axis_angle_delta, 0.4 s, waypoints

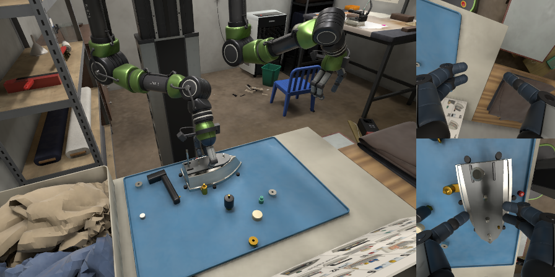R 382 -22 871, 0 -1 -100, -100 1 0, 54, tips 0 -36 134, 12 35 136, -12 36 136. L 380 422 1018, 0 0 -100, -20 98 0, 60, tips 0 39 137, 12 -38 138, -12 -38 138. Base. Camera 975 -220 1419, -76 26 -59, 36 93 -4

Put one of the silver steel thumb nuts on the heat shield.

right position: 10.6 10.0 2.1; rotation: 0.22 0.97 0.06 0.7; gripper: 5.5; thumb: 0.0 -0.1 0.1; index: 0.0 0.1 0.0; middle: 0.0 0.0 0.0
left position: 0.0 0.1 0.0; gripper: 6.0; thumb: 0.0 0.0 0.0; index: 0.0 0.1 0.0; middle: 0.0 0.1 0.0
base: 0.0 0.0 0.0
